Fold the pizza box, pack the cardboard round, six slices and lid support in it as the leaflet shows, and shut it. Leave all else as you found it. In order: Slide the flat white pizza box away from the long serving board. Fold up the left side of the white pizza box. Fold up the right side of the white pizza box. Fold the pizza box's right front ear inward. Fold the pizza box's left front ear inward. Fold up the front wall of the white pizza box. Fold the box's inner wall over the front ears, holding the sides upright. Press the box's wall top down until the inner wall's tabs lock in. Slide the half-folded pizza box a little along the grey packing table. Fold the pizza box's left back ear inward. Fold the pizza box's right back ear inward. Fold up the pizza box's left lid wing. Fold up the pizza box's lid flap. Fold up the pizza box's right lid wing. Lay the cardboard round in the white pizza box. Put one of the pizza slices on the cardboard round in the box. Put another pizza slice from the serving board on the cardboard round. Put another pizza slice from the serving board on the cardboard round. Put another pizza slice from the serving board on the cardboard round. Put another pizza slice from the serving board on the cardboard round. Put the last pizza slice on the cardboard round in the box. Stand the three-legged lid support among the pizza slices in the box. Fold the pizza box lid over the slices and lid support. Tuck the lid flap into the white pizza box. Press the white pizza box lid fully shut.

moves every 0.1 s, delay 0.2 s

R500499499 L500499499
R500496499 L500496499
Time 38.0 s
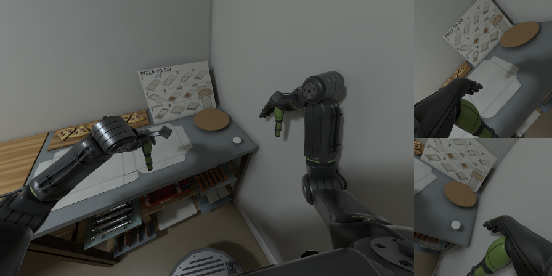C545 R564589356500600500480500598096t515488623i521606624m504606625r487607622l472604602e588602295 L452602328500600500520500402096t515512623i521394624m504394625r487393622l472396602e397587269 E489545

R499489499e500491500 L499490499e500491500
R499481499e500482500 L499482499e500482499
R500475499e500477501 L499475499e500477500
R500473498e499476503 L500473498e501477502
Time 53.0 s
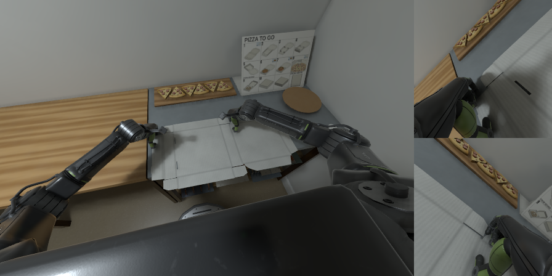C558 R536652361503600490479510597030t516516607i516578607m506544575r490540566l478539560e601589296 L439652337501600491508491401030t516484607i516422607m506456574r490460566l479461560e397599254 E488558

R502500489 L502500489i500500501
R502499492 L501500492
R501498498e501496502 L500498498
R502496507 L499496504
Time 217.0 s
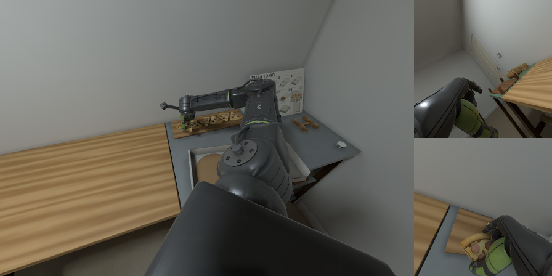C546 R472631399487599499492500600045t515506624i515587626m506544567r490541559l478540554e551556352 L375610210430571512569571487057t515502625i515404626m506456574r490460566l479461560e421575126 E436546

R514499465500481501500
R513499464500482501500
R514499463499482500500t500505500i501495500
R514499464499481500500t500504500i501496500
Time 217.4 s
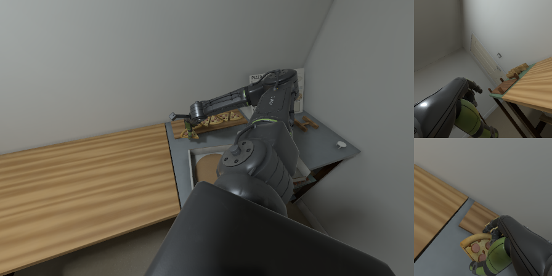C546 R478632383487599496463499593041t515509624i515585626m506544567r490541559l478540554e561547347 L375610210430570512569571487057t515502625i515404626m506456574r490460566l479461560e421575126 E436546

R514499464500481500500t500504500i500496500
R497499508500505500500i499496500m500500507r500499507l501499505
Rt499503500i499495500
Rt500504500i500495500
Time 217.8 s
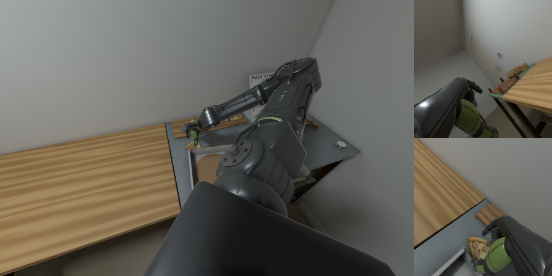C546 R484631370489599493443500582033t515513624i515580626m506544568r490541560l478540555e564542345 L375610210430570512569571487057t515502625i515404626m506456574r490460566l479461560e420575126 E436546

Rt500504500i500494500
Rt500504500i500494500
Rt500504500i500494500
Rt500504500i500493500
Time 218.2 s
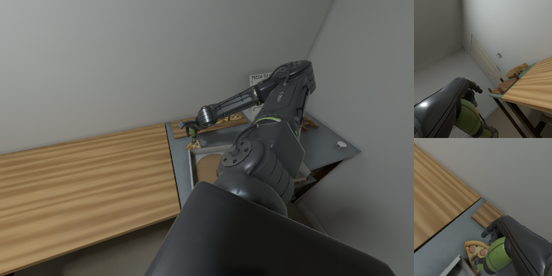C546 R481632375488599493451500587026t515517624i515574626m506544574r490540566l479539559e564543345 L375610210430571512569571487057t515502625i515404626m506456574r490460566l479461560e421575126 E436546

Rt500504500i500493500
Rt500504500i500493500
Rt500504500i501493500
Rt500504500i501493500
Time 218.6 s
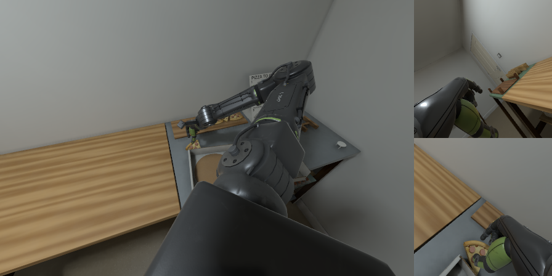C546 R481632375488599493451500587018t515522624i515566626m506544574r490540566l479539559e563544345 L375610210430570512569571487057t515502625i515404626m506456574r490460566l479461560e420575126 E436546

Rt500504500i501493500
Rt500505500i501493500
Rt500505500i501493499
Rt500505500i501494499
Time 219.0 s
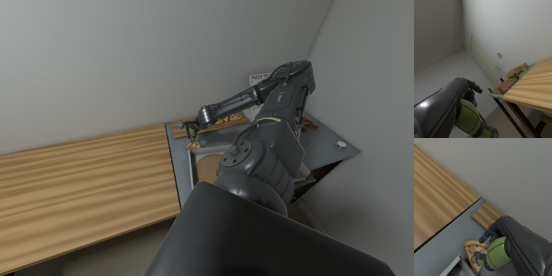C546 R481632375488599493451500587008t515527624i516557626m506544574r490540566l479539559e563544345 L375610210430570512569571487057t515502625i515404626m506456574r490460566l479461560e420575126 E436546

Rt500505500i500496499
Rt500505500
Rt500505500
Rt500505500 B499499500
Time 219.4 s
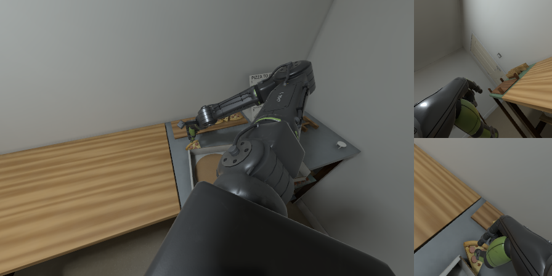C546 R481632375488599493451500587000t516533624i517551625m506544574r490540566l479539559e563544345 L375610210430570512569571487057t515502625i515404626m506456574r490460566l479461560e420575126 E436546

Rt499505500 B495495500
Rt499505500 B489489500
Rt500506500 B481482500
Rt500503499i500498500 B475476500
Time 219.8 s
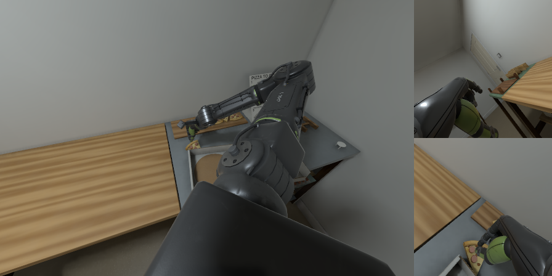C546 R482631375488599493451500587000t515538625i517551625m506544574r490540566l479539559e566543346 L375611210430571512570571487057t515502625i515404626m506456574r490460566l479461560e423575127 E436546

Rt501506498i501494499m500500497r500500497l500500498 B469471500
Ri501493498l500500497 B464466500
Rm500500497r500500497 B460461500
Rm500500497r500500497l501501498 B457458500
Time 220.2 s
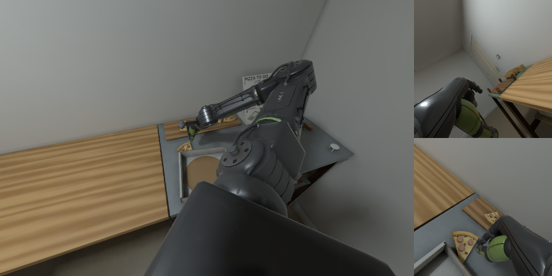C546 R482631375488599493451500587000t515540625i517551626m506544573r490540565l479539559e567543346 L376610210430571512569571487057t515502625i515404626m506456574r490460566l479461560e424575127 E436546

Ri500496499m500500497r500501498l500501498 B454456501
Rm500500498l500501499 B452454501
Rt501507498 B452454500
Rt500507498i501495498r500500499 B452454500
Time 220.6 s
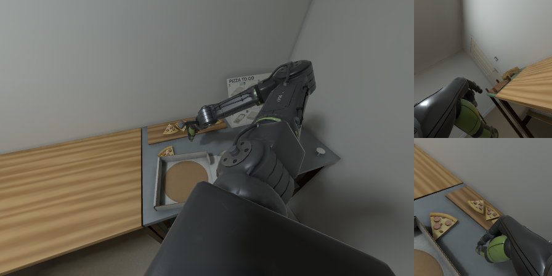C546 R481631375488599493451500587000t515539625i517551625m506544569r490541562l478540555e564543345 L375610210430571512569571487057t515502625i515404626m506456574r490460566l479461560e421575126 E436546

Rm500500499l501500499 B453455500
B454456500
Rm500500499r500501499 B458460500
B462463500
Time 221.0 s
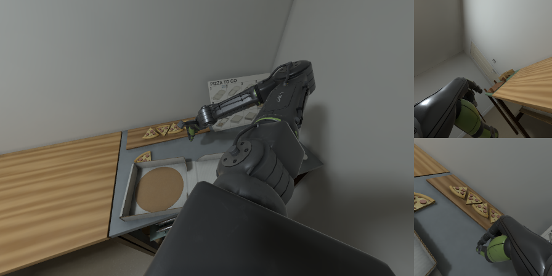C546 R481632375488599493451500587000t515540624i517551625m506544568r490541561l479540555e566544346 L375610210430570512569571487057t515502625i515404626m506456574r490460566l479461560e423575127 E436546

B467468500
B472473500
B478479500
B484485500
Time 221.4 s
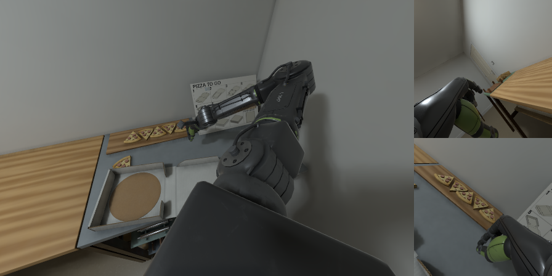C546 R481632375488599493451500587000t515540624i517551625m506544568r490541560l479540555e564543345 L374610209430570512569571487057t515502625i515404626m506456574r490460566l479461560e421575126 E436546

B491492500
hold
hold
hold
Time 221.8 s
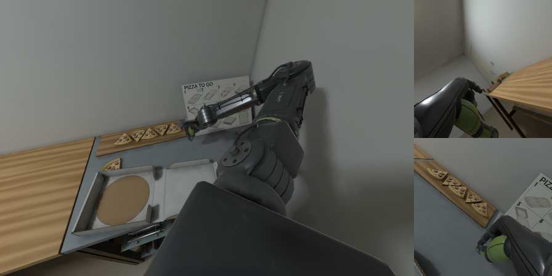C546 R480631375487599493451500587000t515540624i517551625m506544568r490541560l479540555e562544345 L374610209430570512569571487057t515502625i515404626m506456574r490460566l479461560e419575125 E436546

hold
hold
R502499500
hold
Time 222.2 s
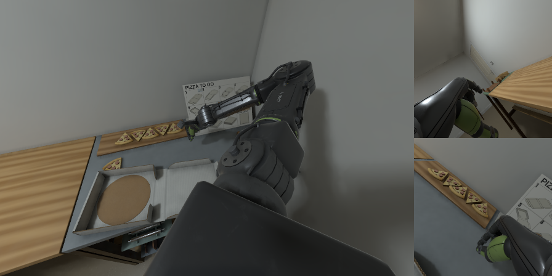C546 R481631375488599493451500587000t515540624i517551625m506544568r490541560l479540555e564544345 L375611210430571512569571487057t515502625i515404626m506456574r490460566l479461560e421575126 E436546

hold
hold
E505500
E526500
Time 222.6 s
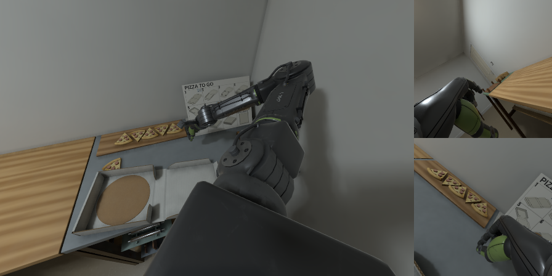C546 R481631375488599493451500587000t515540624i517551625m506544568r490541560l479540555e563544345 L375610210430570512569571487057t515502625i515404626m506456574r490460566l479461560e420575126 E436546

E557500
E589499
E609498
E611498
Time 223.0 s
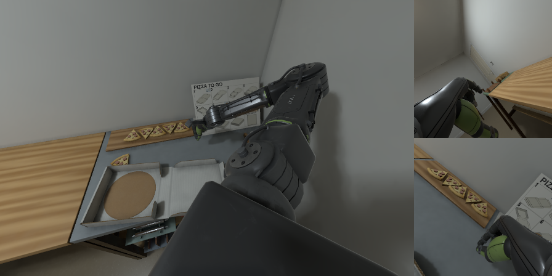C546 R511632377487599496470500595000t515540624i517551625m506544568r490541560l479540555e586544331 L374610236434570526565571474057t515502625i515404626m506456574r490460566l479461560e402575145 E447545

E595498
E563499
hold
hold
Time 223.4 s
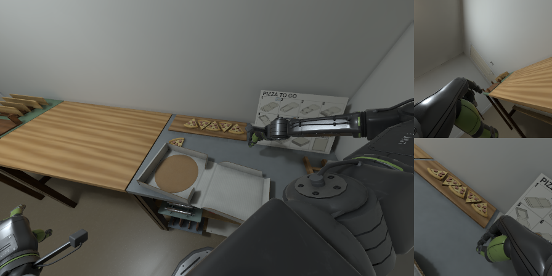C545 R569632362486599501509500600000t515540624i517551625m506544568r490541560l479540555e620544291 L388611285449571549550571450057t515502625i515404626m506456574r490460566l479461560e378575190 E470545

hold
hold
hold
hold
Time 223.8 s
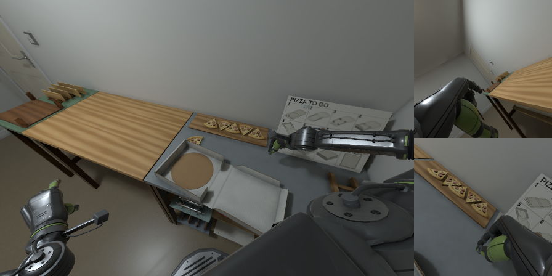C545 R579632357486599502516500599000t515540624i517551625m506544568r490541560l479540555e624544282 L393611294453570553546571447057t515502625i515404626m506456574r490460566l479461560e376575200 E474545

R479499509501493498500
R459499518501486496500t501498500i500502501m500500501r500500501l500500501
R451500521501484496500t500480502i498521503m500500504r500499503l500500502
R451499521502485496500t501469501i498536500m500500506r500499505
R450499521502485496500t500466499i499531499r500499505l500500502
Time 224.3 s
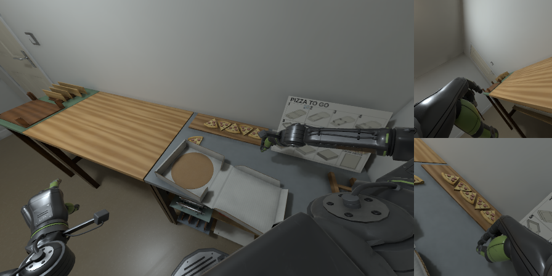C545 R565632363490600501500499600000t515537625i516556627m506544569r490541561l479540555e621552291 L393611294453570553546571447057t515502625i515404626m506456574r490460566l479461560e376575200 E474545

R450500520502484496500t500477498i500523497r500500502l500500502
R450500519502484496500m500500501r500500501
R450499519502484496500
R451499519502484496500l500500501
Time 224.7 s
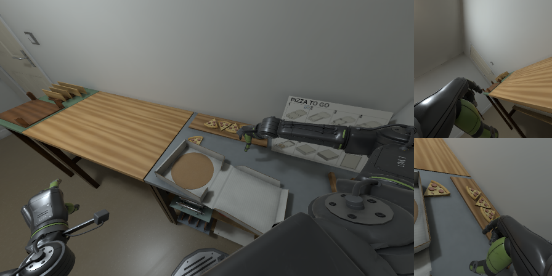C545 R543632372496600502476497597048t515504624i515590626m506544574r490540565l478540558e611565304 L393611293453571553546571447057t515502625i515404626m506456574r490460566l479461560e376575199 E474545

R452499519502485496500e466515528
R451499518503485496500l500499501e462512528
R450499518503484496500e459512526
R449501518502484496500e456510524
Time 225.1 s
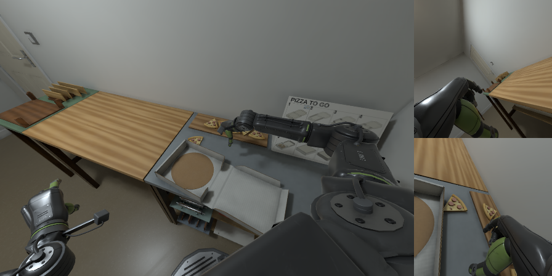C545 R521633381502600505453497588050t515502624i515591626m506544574r490540566l478540559e596573316 L393611293453571553546571447057t515502625i515404626m506456574r490460566l479461560e376575199 E474545

R450501519502484496500
R451501520502484496500l501500500
R452502519502485497500
R459510516502487497500
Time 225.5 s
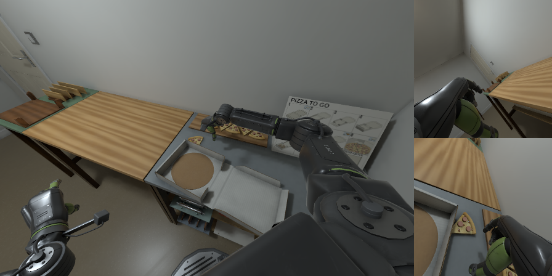C545 R499634390507599508432499574050t515502624i515591626m506544574r490540566l478539559e575577326 L393611293453571553546571447057t515502625i515404626m506456574r490460566l479461560e377575199 E474545

R468519512502490498500
R483514506502494499500
hold
hold
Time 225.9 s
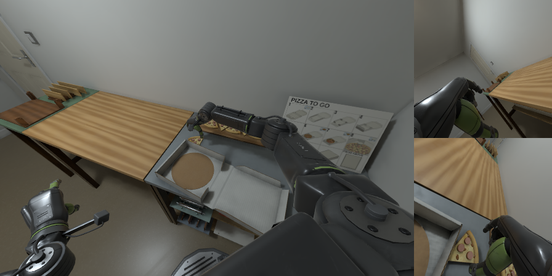C545 R485640395509599511422501562050t515502624i515591626m506544574r490540566l479539559e559579329 L393611293453571553547571447057t515502625i515404626m506456574r490460566l479461560e377575199 E474545

R503500499
R502502500t500496500i500505500
R502513500
R503523499
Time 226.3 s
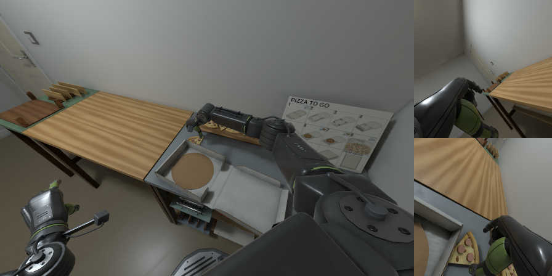C545 R485640396509599511422500562052t515501624i515592626m506544574r490540566l479539559e558579329 L393611293453571553546571447057t515502625i515404626m506456574r490460566l479461560e377575199 E474545

R503524499
R502519498
R501514498
R501510499
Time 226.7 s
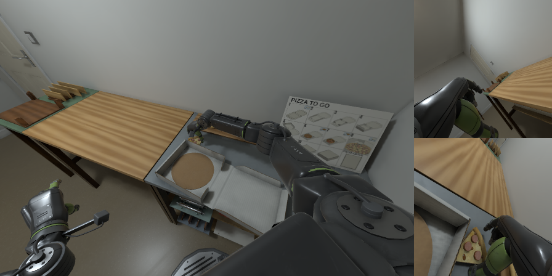C545 R486650396509599511422500562057t515498624i515596626m506544574r490540566l479539559e556584327 L393611293453571553546571447057t515502625i515404626m506456574r490460566l479461560e377575199 E474545

R500505499
hold
hold
Rt500506500i500496499
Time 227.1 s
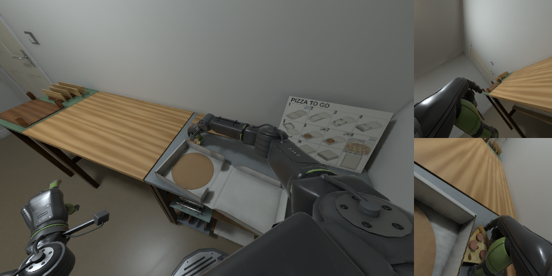C545 R486653396509599511422500562054t515500624i515594625m506544574r490540566l479539559e555585327 L393611293453571553546571447057t515502625i515404626m506456574r490460566l479461560e377575199 E474545

Ri500496500
Rt500506500i500495500
Rt500506500i500494500
Rt500506500
Rt500502500i500494500
Rt501505501i501496501m500500499
Rt501507501i501495501m500500497r500500497l500500498
R502501499t501508501i501494501
Rm500500497r500500497l500500497
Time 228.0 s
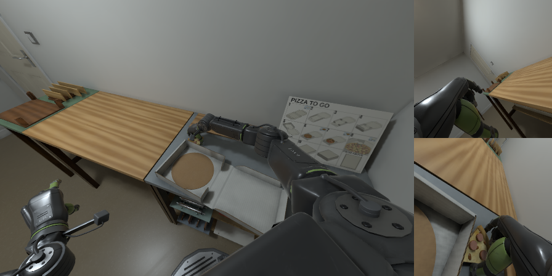C545 R486653396509599511422500562048t515504624i515590625m506544573r490540565l479539559e555585327 L393611293453571553546571447057t515502625i515404626m506456574r490460566l479461560e377575199 E474545

R501499499i500494500m500500497r500500497
R501495500
R501488500m500500497r500501498l500501498
R501479500e505489505
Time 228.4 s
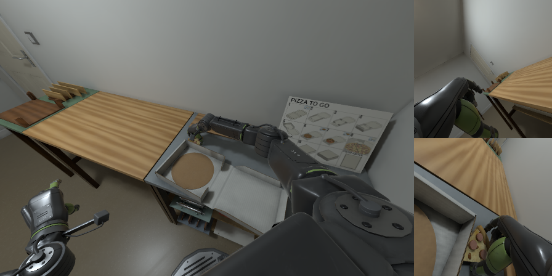C545 R486652396509599511422500562046t515506625i515590625m506544569r490540561l479539556e556585327 L393611293453571553546571447057t515502625i515404626m506456574r490460566l479461560e377575199 E474545

R501468499
R500459497500499500500
R497457492500494500500
R496462487499489500500
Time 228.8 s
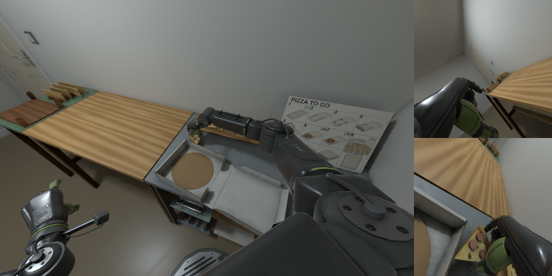C545 R486640395509599512421500562045t515506625i515589625m506544567r490541560l478540554e560579329 L393611293453571553546571447057t515502625i515404626m506456574r490460566l479461560e377575199 E474545

R495475481499486500500
R493487477500483500500
R493495477500482500500
R492498477499482500500
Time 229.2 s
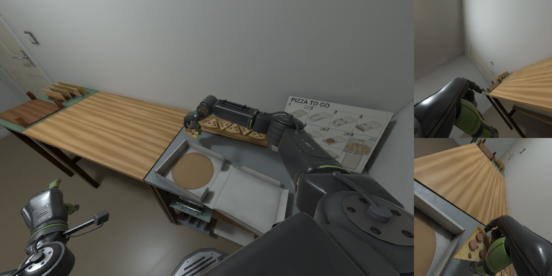C545 R483629388507599513410500544045t515507625i515589625m506544567r490541560l478540554e564575329 L393611293453571553546571447057t515502625i515404626m506456574r490460566l479461560e377575199 E474545

R492499476499481500500
R492499476500481501500e501500500
R493499476500482501500
R494498476500482500500
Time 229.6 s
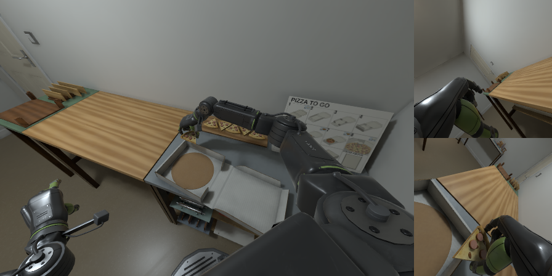C545 R479628378502599514401500516044t515507625i515589625m506544567r490541560l478540554e566576329 L393611293453571553546571447057t515502625i515404626m506456574r490460566l479461560e377575199 E474545

R493498475499482500500t499504500
R492499476499482500500
R492499476500482500500
R493498477500482500500
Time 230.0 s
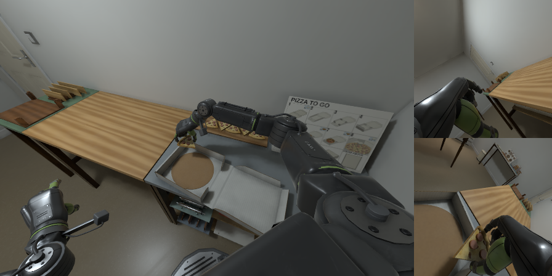C545 R475628367498599514401500489044t515507625i515589625m506544567r490541560l478540554e565577329 L393611293453571553546571447057t515502625i515404626m506456574r490460566l479461560e377575199 E474545

R492498477500482500500
R492499477500482500500
R493499477499482500500
R493499477499482500500
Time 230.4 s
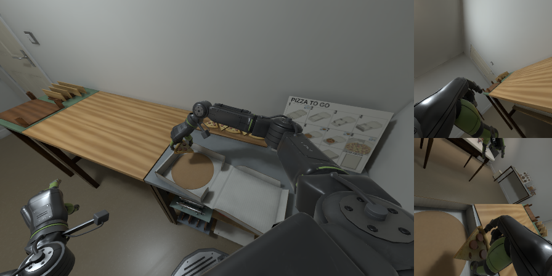C545 R472628357495599514408500462044t514507625i515588625m506544567r490541560l478540554e562578329 L393611293453571553546571447057t515502625i515404626m506456574r490460566l479461560e377575199 E474545

R492501476500481500500
R493506477500482500500
R495518483500487500500e488506499
R498530489500492500500
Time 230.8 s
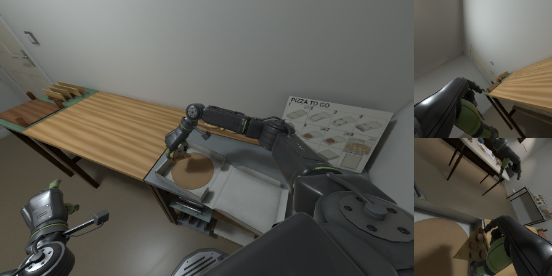C545 R468630346491599511424500435044t514507625i515588625m506544567r490541560l478540554e557580329 L393611293453571553546571447057t515502625i515404626m506456574r490460566l479461560e377575199 E474545

R500536494500496500500
R501535497
R501526500
R501515500
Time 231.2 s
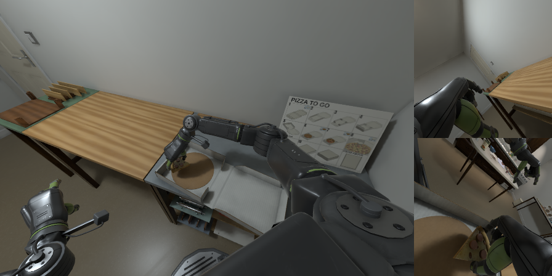C545 R467644344490599510427500431044t514507625i515588625m506544567r490541560l478540554e554586326 L393611293453571553546571447057t515502625i515404626m506456574r490460566l479461560e377575199 E474545

R501509500
R501507500
R501505500
R501502500
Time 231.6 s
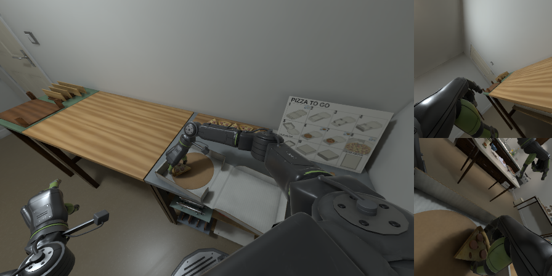C545 R467650344490599510427500431043t514507625i515588625m506544567r490541560l478540554e553589325 L393611293453571553546571447057t515502625i515404626m506456574r490460566l479461560e377575199 E474545

R501500499
hold
Rt501504500
hold
R501499500
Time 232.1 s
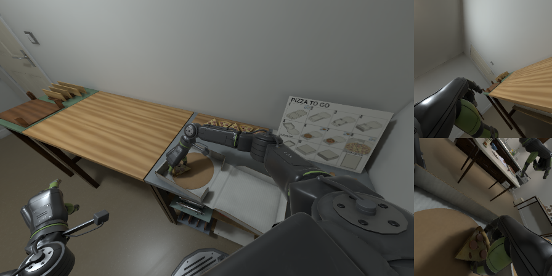C545 R467651345490599511427500432043t514507625i515588625m506544567r490541560l478540554e552589325 L393611293453571553546571447057t515502625i515404626m506456574r490460566l479461560e377575199 E474545

R502499502
R502499503
hold
hold
R501499500
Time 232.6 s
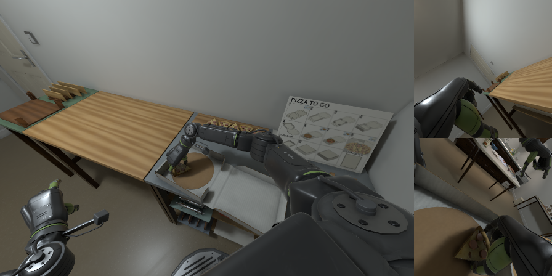C545 R467651346490599511427500432043t515508625i515588625m506544567r490541560l478540554e552589325 L393611293453571553546571447057t515502625i515404626m506456574r490460566l479461560e377575199 E474545

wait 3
Rt500502500i500498500
R501499500t499500500i500501500
R501498500t500498500i500502500
R501496499t500497500i500503500
R501491499
R501484500
R500467500t500499500m500500502r500500501l500500501e504484507
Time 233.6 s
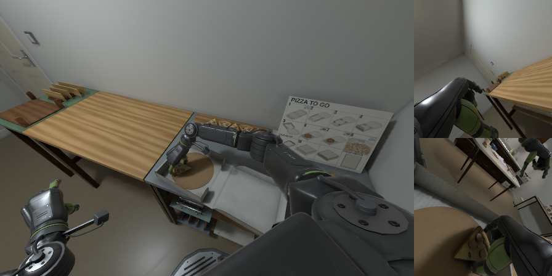C545 R467650346490599511427500432046t515506625i515590625m506544567r490541560l478540554e552588325 L393611293453571553546571447057t515502625i515404626m506456574r490460566l479461560e377575199 E474545

R501454500500502500500t500498500m500500504r500500502l500500502e506478510
R510459504499508500500m500500505
R519474509498514500500t500498500m500500504r500500502l500500502
R522486511498517500500m500500503r500500502
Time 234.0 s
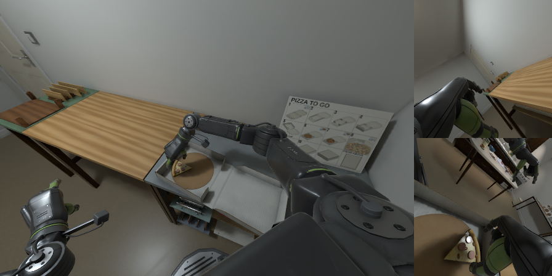C545 R468635346491599511425500434048t515504625i515591625m506544570r490541562l478540556e557581328 L393611293453571553546571447057t515502625i515404626m506456574r490460566l479461560e377575199 E474545

R522494510498518501500l500500502
R522499509498519501500r500500502
R522500509498519500500m500500501
R522499509498518500500r500500502
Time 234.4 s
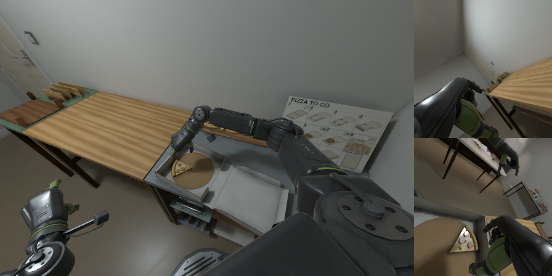C545 R477630351493599510410498456049t515503625i515591625m506544574r490541564l478540558e569580327 L393611293453571553546571447057t515502625i515404626m506456574r490460566l479461560e377575199 E474545

R522499510499518500500r500499501l501499501
R521499511499518500500
R521499511498519500500e520493494
R521499510498519501500e519492494
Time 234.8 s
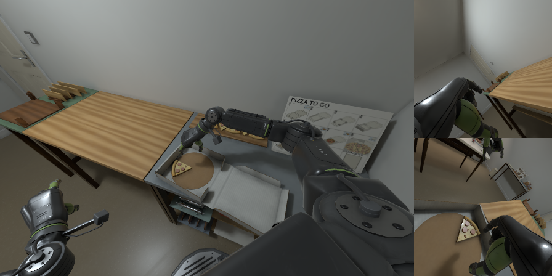C545 R487630356496600509401497486049t515503625i515591625m506544574r490540566l479539559e579578324 L393611293453571553546571447057t515502625i515404626m506456574r490460566l479461560e377575199 E474545

R522498510499518501500
R522499510499518500500
R522500510498518500500
R522500510498518500500
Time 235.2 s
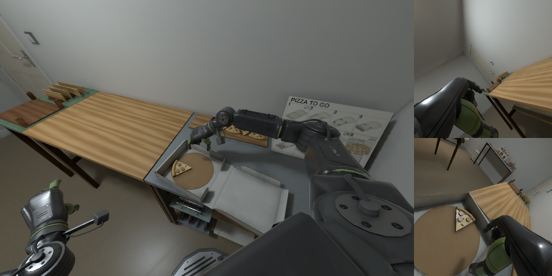C545 R495630361497600508401496511049t515503625i515591625m506544574r490540566l479539559e588575321 L393611293453570553546571447057t515502625i515404626m506456574r490460566l479461560e377575199 E474545

R521499510499518500500
R521498510499519500500
R520498509498519500500
R520499509498518500500
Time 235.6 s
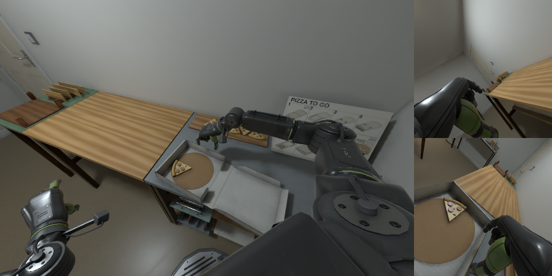C545 R505631365499600505408497539049t515503625i515591625m506544574r490540566l479539559e594573318 L393611293453571553546571447057t515502625i515404626m506456574r490460566l479461560e377575199 E474545

R520499510498518500500
R521499511499518500500
R521499510499518500500
R522499510499519500500
